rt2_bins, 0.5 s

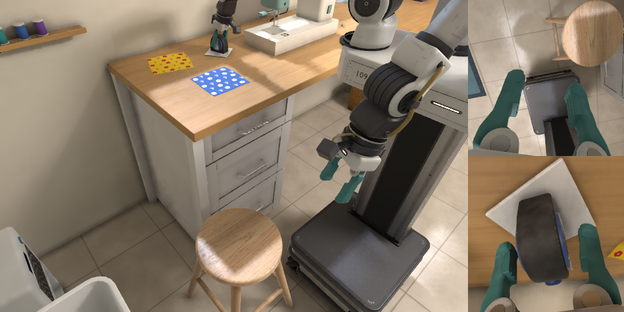R 93 -782 868, 7 -26 -96, 97 26 0, 63. L 457 40 922, 24 -11 -97, -42 -91 0, 43. Camera 846 219 1332, -48 -58 -66, -77 64 -1

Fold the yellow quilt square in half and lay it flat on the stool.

0 145 132 187 124 128 113 63 128 128 128 128 128 128 104
